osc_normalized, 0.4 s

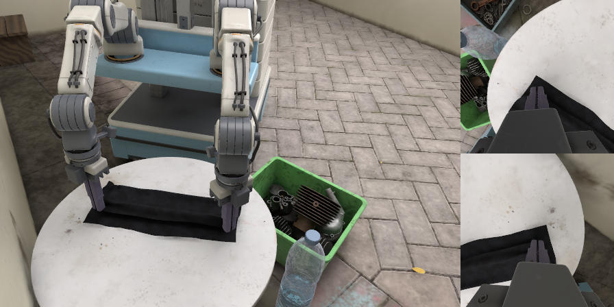R 841 1 356, 2 1 -100, -28 -96 -1, 2. L 823 306 352, 0 0 -100, 73 -68 0, 2. Camera 1322 392 960, -77 -14 -62, -21 98 4

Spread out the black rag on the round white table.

[-0.245, 0.012, 0.413, 0.013, -0.042, -0.029, 0.97, -0.181, -0.003, 0.247, -0.007, 0.005, 0.016, 1.00]
